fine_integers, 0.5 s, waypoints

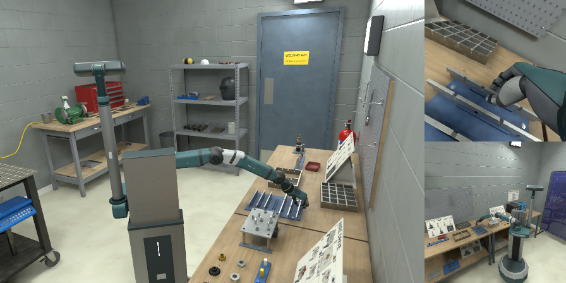R -49 -797 33, 28 -18 -94, -56 -83 0, 13, tips 15 33 125, 21 61 125, 4 61 125. Base. Camera -1355 -96 900, 94 -15 -32, -17 -99 -3
-4919,-79725,3309,28768,-8723,4911,1316,1539,3283,12478,2069,6088,12522,392,6110,12513,0,0,0

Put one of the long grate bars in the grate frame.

-5055,-79708,3377,28772,-8710,4931,290,1539,3883,12378,2069,5688,12522,392,5610,12513,0,0,0
